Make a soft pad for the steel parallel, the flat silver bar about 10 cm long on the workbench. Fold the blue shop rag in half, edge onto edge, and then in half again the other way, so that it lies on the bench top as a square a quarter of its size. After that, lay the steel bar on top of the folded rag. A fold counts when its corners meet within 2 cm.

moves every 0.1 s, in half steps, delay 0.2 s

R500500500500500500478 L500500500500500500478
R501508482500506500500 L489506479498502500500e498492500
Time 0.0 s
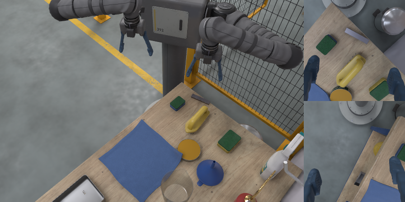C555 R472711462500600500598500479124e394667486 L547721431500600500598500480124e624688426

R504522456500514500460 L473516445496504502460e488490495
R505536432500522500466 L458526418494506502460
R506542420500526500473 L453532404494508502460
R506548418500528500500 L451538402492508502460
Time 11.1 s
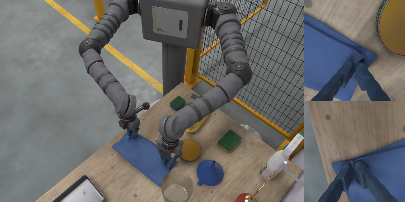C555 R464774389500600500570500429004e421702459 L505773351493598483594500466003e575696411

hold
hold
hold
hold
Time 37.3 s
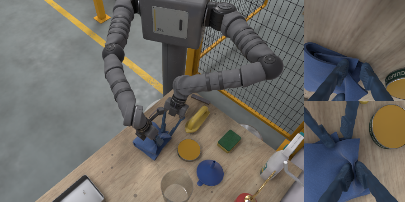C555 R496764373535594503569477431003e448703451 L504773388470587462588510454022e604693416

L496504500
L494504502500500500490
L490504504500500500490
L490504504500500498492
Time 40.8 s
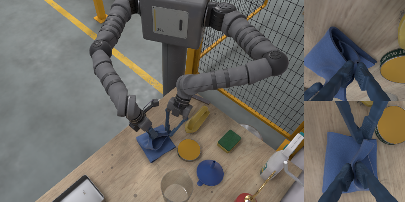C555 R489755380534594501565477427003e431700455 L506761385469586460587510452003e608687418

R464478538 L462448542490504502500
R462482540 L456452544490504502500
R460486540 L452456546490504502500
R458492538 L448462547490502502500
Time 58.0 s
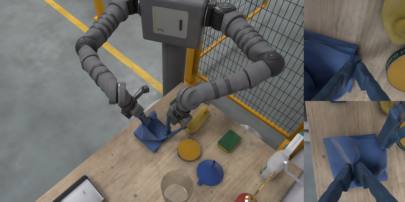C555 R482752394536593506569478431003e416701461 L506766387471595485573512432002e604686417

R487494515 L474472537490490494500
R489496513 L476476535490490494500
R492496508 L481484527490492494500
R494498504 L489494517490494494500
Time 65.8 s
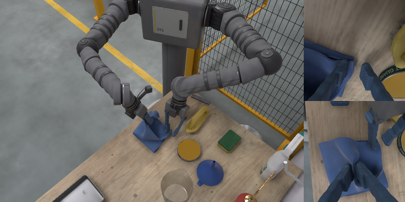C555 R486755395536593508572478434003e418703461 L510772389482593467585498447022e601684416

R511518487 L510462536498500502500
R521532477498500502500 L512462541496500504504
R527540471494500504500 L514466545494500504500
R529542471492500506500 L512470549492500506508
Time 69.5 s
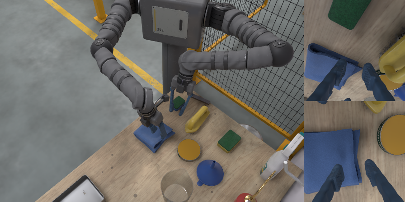C555 R496756381522597496576480438040e436697453 L519755412483591462594504466030e610677421

R515506511496502506500e504506500 L534476544514456503500
R515506513496502508500 L534480540514456503514
R517508513496502510500 L534486538514458503500
R519510513496502510496 L534490536516458503500
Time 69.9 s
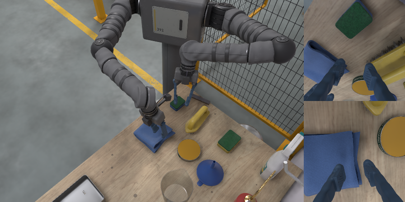C555 R498757382519598494576481437035e436698453 L524751419489593465599508489044e611674422

R519512515496504510500 L536496534516458503500
R517514515495504512500 L536500534514458503500
R517514515495504512500 L538504532514458503500
R517514513495502514500 L537506528514458503500
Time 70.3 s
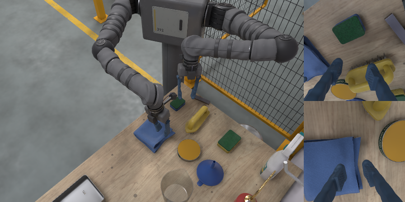C555 R501759385513599492575485436031e438698453 L530749425495596472598510516044e614675423

R517516511495502512500 L539508526514458503500
R515516511495502512497 L537508524514458503500
R513518511497504512500 L537508526514458503500
R510516510497504512500 L533510522514458503500
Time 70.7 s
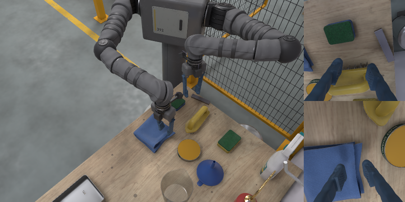C555 R504762387505599488575489435031e441697452 L537750430499598480590510542044e619678425

R508512506 L531512523514458503500
L527516521514458503500
R500502500 L523522519514458503500
L519532519514458503500
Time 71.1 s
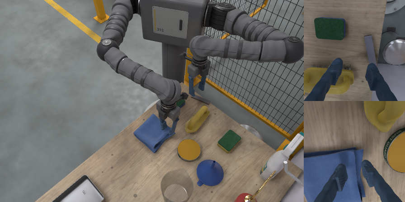C555 R506764389498599486575492434028e443697452 L543752435501599488576507565044e625682428

L517544517514458503500
L515550517512460503500
L511538512508472504500
L504518506504486502500
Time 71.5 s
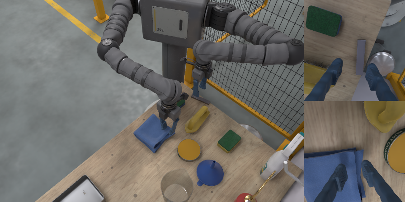C555 R506764389498599486575492434028e443697452 L547759438501600498553501585044e629689430

hold
hold
hold
hold
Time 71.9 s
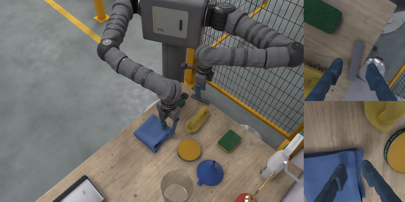C555 R506764389498599486575492434028e443697452 L548761439500600500548500588044e630691431

R502512502
R502524504
R502530504
R502528504
R502524502
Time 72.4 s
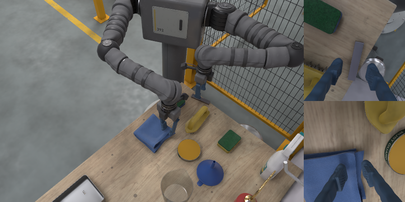C555 R506767389498599486575492434028e443699452 L548761439500600500548500588044e630691430

R502522502
R502516502
R500508502500500502493
R498504504
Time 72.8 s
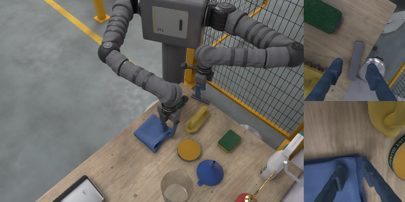C555 R507771389498599486575492434028e444701452 L548761439500600500548500588044e630691430

R494504504500500500490
R492504506500500500490
R492504506500500500490
R492504506500500500491
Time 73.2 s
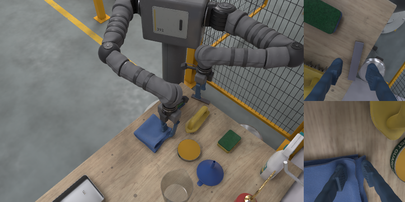C555 R506772390498599486575492434017e443701452 L548761439500600500548500588044e630691430

R492504506500500500494
R494504504
R496502502
R498502502
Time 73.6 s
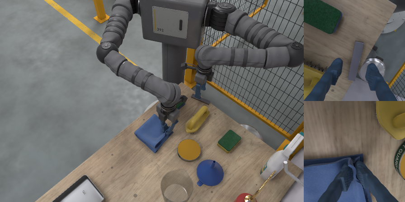C555 R505772391498599486575492434005e441701452 L548761439500600500548500588044e630691431

hold
R500498498
R504494496
R506492492
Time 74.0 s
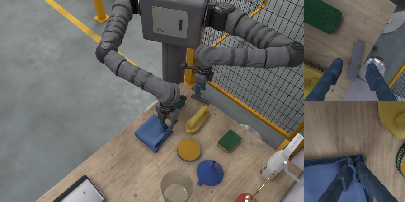C555 R504772391498599486575492434005e441701452 L548761439500600500548500588044e630691430

R510494490
hold
R504500494
R500500498
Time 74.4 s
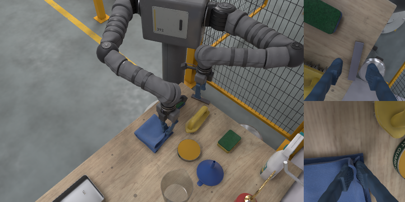C555 R506771390497599486575493434005e443700452 L548761439500600500548500588044e630691430

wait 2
R500502500
R500504500500500500515e498510500
R504504498
R510500494500500500527
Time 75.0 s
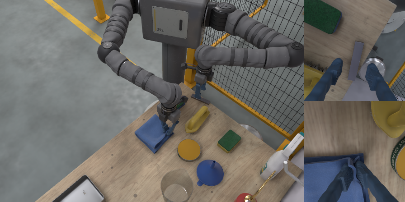C555 R506771390497599486575493434005e443701452 L548761439500600500548500588044e630691430

R514498489
R514496491
R508498494
R504496496
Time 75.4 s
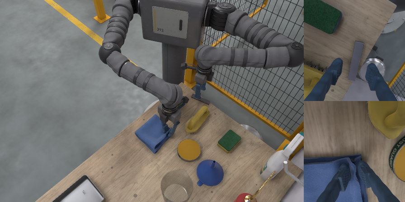C555 R507771388497599486575493434032e446701451 L548761439500600500548500588044e630691430

R502488498
R502476500
R500464500
R500460500
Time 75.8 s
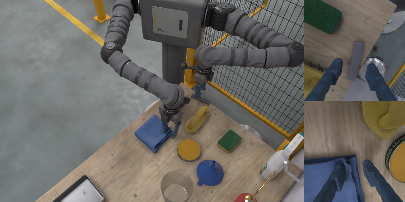C555 R508770388497599486575493434032e446700451 L548761439500600500548500588044e630691430

R500470500
hold
hold
hold
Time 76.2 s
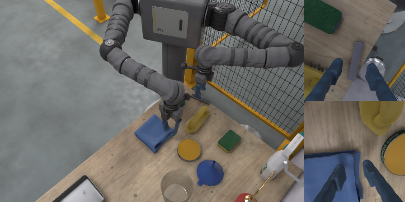C555 R508764388497599486575493434032e446696451 L548761439500600500548500588044e630691430

R508510496
R516518489
R518526489
R514526491
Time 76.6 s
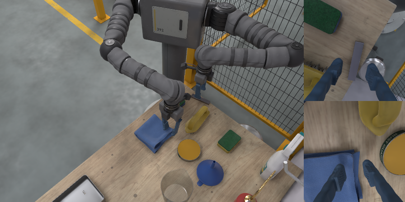C555 R509765387497599486575493434032e448697451 L548761439500600500548500588044e630691430

R510528496
R510526498
R508522498
R506518500
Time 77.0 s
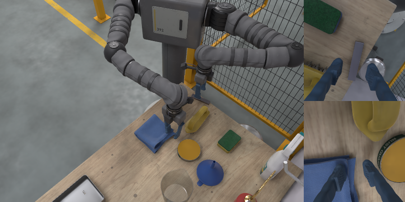C555 R512770386497599486575493434032e451700450 L548761439500600500548500588044e630691430

R504514500
R504510500
hold
hold
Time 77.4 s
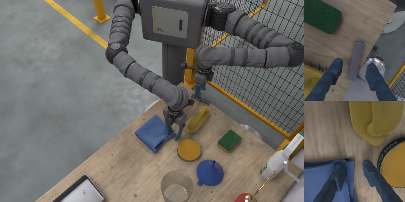C555 R512772386497599486575493434032e452701450 L548761439500600500548500588044e630691430

R502496500
R500482500
R494462502
R488446505e480474501
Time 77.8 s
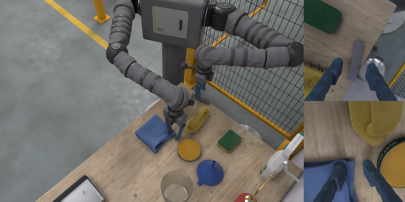C555 R512770386497599486575493434032e452700450 L548761439500600500548500588044e630691430

R488456503
R492476500
hold
hold
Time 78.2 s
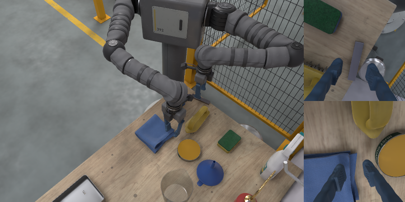C555 R511764386498599486575492434032e450697451 L548761439500600500548500588044e630691431

hold
R490500506500500508468
R482500511499500518500
R485502513497500526500
R492504510497500528500
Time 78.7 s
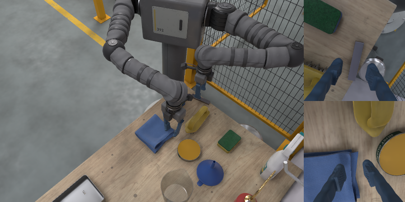C555 R509764387491599485575497434032e450695451 L548761439500600500548500588044e630691430

R494510510499500528500
R496512510499500524500
R498516510499500516500
R502518508
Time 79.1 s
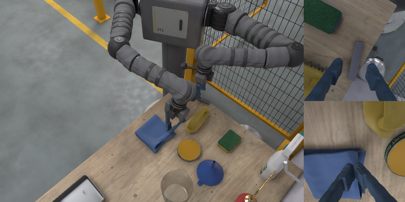C555 R508765389477596485575508434000e458692450 L548761439500600500548500588044e630691430

R506522504
R510526502
R510526502
R510524502
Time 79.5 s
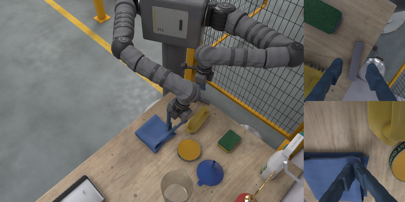C555 R509769390474595484575510434000e460694450 L548761439500600500548500588044e630691430

R506520502
R506518500
R502514500
hold
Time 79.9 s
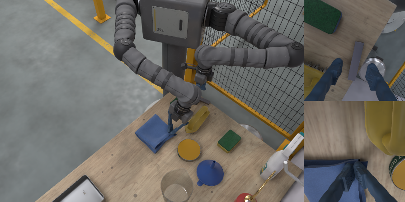C555 R510772390474595484575510434000e462696450 L548761439500600500548500588044e630691430

hold
hold
R500494502
R500482500
R500462498
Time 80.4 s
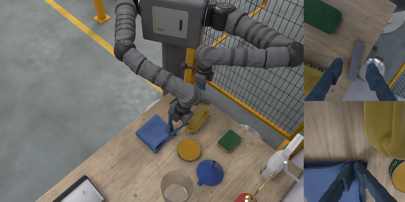C555 R510772390474595484575510434000e462696450 L548761439500600500548500588044e630691430

R500450494
R498458492
hold
R500494500
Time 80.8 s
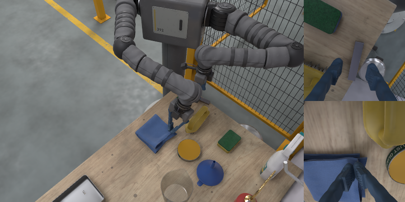C555 R510766389474595484575510434000e462691450 L548761439500600500548500588044e630691430

hold
hold
R500500502501500488534
R500498504503500474500e438524501
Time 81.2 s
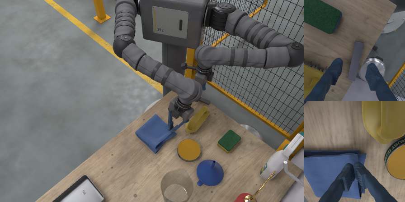C555 R510765389474595484575509434000e462691450 L548761439500600500548500588044e630691430

R496502504504500462500
R496508502502500462500
R498516502503500474500
R500522500
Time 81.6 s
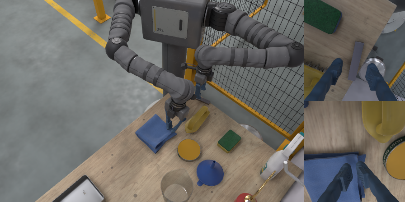C555 R510765390492599486575497434033e449696451 L548761439500600500548500588044e631691431

R500526500500500496500
R500526500
R500522500
R500518500
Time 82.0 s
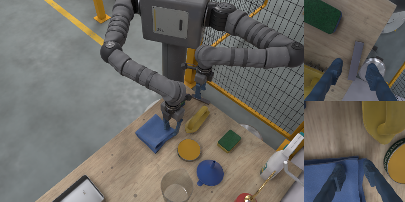C555 R510770390498599486575492434034e446700451 L548761439500600500548500588044e630691430

R500512500
hold
hold
hold
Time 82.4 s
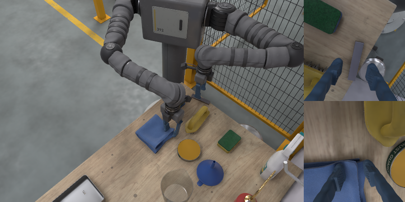C555 R510772390498599486575493434034e446701451 L548761439500600500548500588044e630691430

R496502502500500500490
R494502504500500500490
R490504506500500500490
R490504508
R490504508500500500490
R490504508500500500490
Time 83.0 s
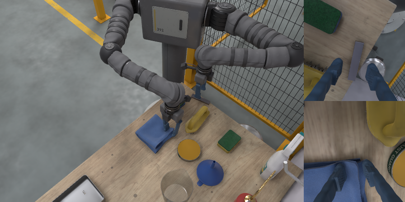C555 R509772391498599486575493434024e444702451 L548761439500600500548500588044e630691430

R492504506500500500493
R494504504500500500493
hold
R498502502
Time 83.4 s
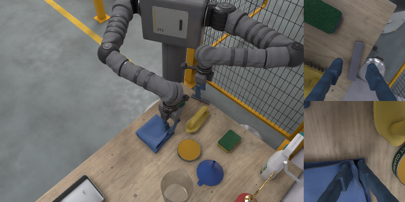C555 R507772392498599486575492434005e442702452 L548761439500600500548500588044e630691430

R500494500
R500486498
R502474496
R502468494
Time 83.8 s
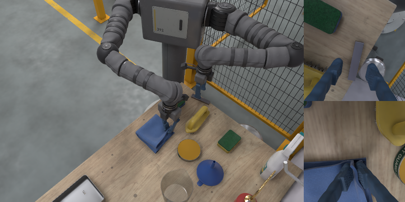C555 R507771392498599486575492434005e442701452 L548761439500600500548500588044e630691430

R500476494
R500488496
hold
hold
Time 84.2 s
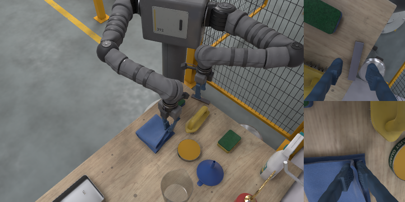C555 R507767392498599486575492434005e443698452 L548761439500600500548500588044e630691430

hold
R500508500
R498516502
R498520502
R498516500500500500511
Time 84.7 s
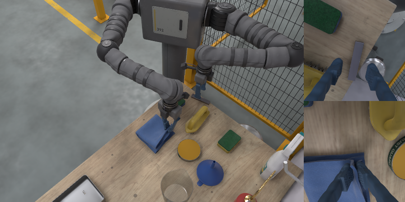C555 R507768392498599486575492434005e443699452 L548761439500600500548500588044e630691430

R502510498
R506504496500500500525
R512498493
R514496491500500500518
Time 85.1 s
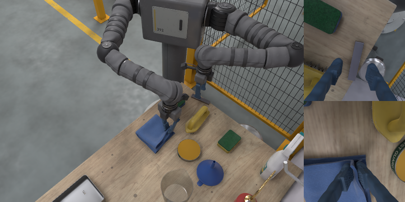C555 R507770391498599486575492434008e443700452 L548761439500600500548500588044e630691430

R512496491
R508496496
hold
hold
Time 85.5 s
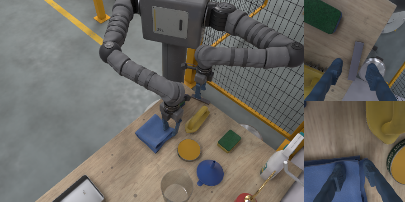C555 R509770390498599486575493434034e446700451 L548761439500600500548500588044e630691430

hold
hold
R502498506492502502500
R505496512484502507500e486502503
R505498516480502509500
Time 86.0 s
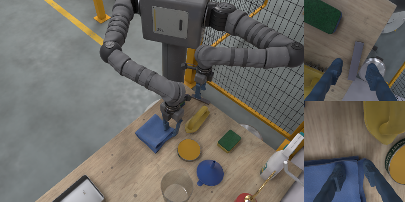C555 R509769390497599485575492434034e446699451 L548761439500600500548500588044e630691430

R503504514482502507500
R500512508488502505500
R500516504
hold
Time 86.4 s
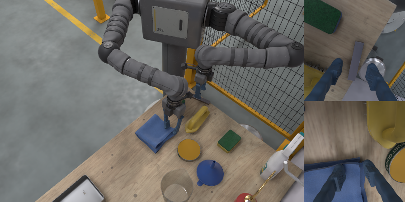C555 R510770392493597475575489434034e443700452 L548761439500600500548500588044e630691430

hold
R500502500
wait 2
R498502502500500500492
R494502506500500500490
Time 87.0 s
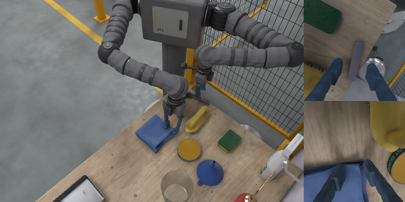C555 R510771393492596474574488434034e443701452 L548761439500600500548500588044e630691430

R490502508500500500490
R488500509
R488500507
R490500506500500500490
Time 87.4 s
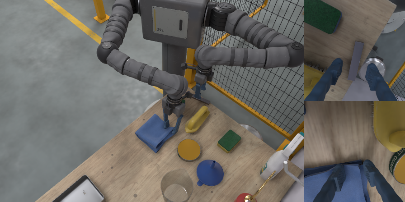C555 R509771394492596474574488434024e442701452 L548761439500600500548500588044e630691430

R492500506500500500490
R494500504500500500493
R496500502500500500493
hold
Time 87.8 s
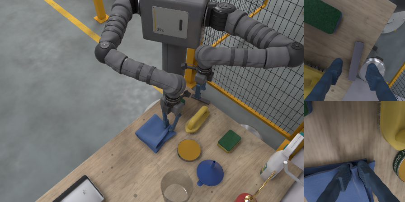C555 R507771395492596474575488434005e440700452 L548761439500600500548500588044e630691430

R500494498
R500486496
R502476494
R502470492
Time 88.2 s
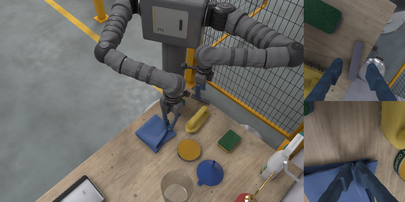C555 R507770395492596474575488434005e440700452 L548761439500600500548500588044e630691430

R502476492
hold
hold
hold
